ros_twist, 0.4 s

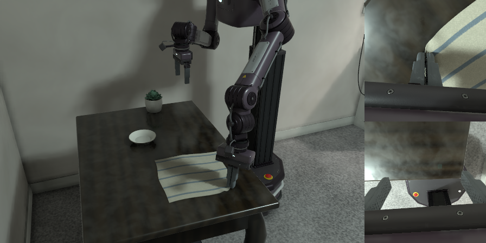R 369 67 175, 0 0 -100, 0 -100 0, 110. L 422 657 15, 14 10 -98, 63 -77 1, 2. Camera 860 1414 680, -30 -84 -45, -94 35 -1

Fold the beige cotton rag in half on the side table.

right_twist: {linear: {x: 0.001, y: 0.000, z: -0.001}, angular: {x: 0.00, y: 0.00, z: 0.00}}
right_gripper: {position: 0.110}
left_twist: {linear: {x: 0.005, y: -0.029, z: 0.076}, angular: {x: 0.06, y: 0.00, z: -0.09}}
left_gripper: {position: 0.000}
